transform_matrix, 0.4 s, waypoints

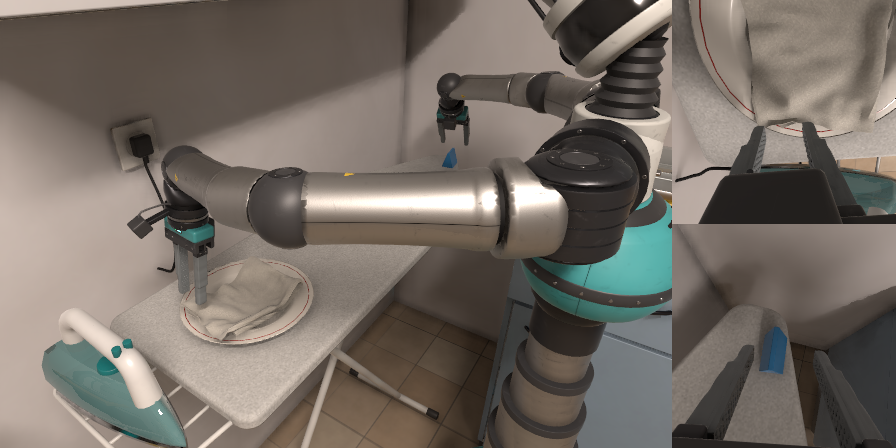R 454 -632 970, 9 -56 -82, -99 -17 1, 60. L 553 290 948, 6 13 -99, -100 3 -5, 37. Camera -26 641 1435, 52 -70 -50, -81 -58 -3
right matrix: 0.144 -0.986 0.087 0.454 -0.809 -0.168 -0.563 -0.632 0.570 0.010 -0.822 0.970; gripper: 0.060
left matrix: -0.027 -0.998 0.058 0.553 -0.991 0.034 0.126 0.290 -0.128 -0.054 -0.990 0.948; gripper: 0.037

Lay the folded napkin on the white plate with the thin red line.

left matrix: 0.018 -0.997 0.081 0.565 -0.984 -0.003 0.179 0.290 -0.178 -0.083 -0.981 0.922; gripper: 0.027
